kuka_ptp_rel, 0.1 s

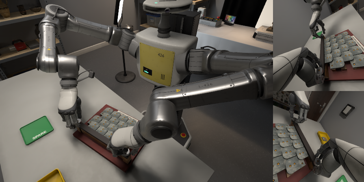R joints 110 60 -102 102 -84 40 -151, 606 -66 82, 0 0 -100, 80 61 0, 31, tips 15 27 134, 26 74 136, 7 75 135, -11 43 71. L joints 113 77 -109 122 112 -33 -3, 584 188 82, -1 -1 -100, -50 87 0, 32, tips 15 -26 134, 26 -74 135, 7 -75 135, -11 -43 72. Torso joints 556. Base. Camera 771 408 589, -58 -50 -64, -63 78 -4

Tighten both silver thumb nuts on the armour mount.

R: GRIP(23.6)
R: SET_thumb({thumb_x 1.0, thumb_y 3.0, thumb_z 0.0})
R: SET_index({index_x 0.0, index_y -3.0, index_z 0.0})
R: SET_middle({middle_x 0.0, middle_y -4.0, middle_z 0.0})
L: GRIP(25.9)
L: SET_thumb({thumb_x 1.0, thumb_y -3.1, thumb_z 0.0})
L: SET_index({index_x 0.0, index_y 4.0, index_z 0.0})
L: SET_middle({middle_x 0.0, middle_y 4.8, middle_z -0.1})
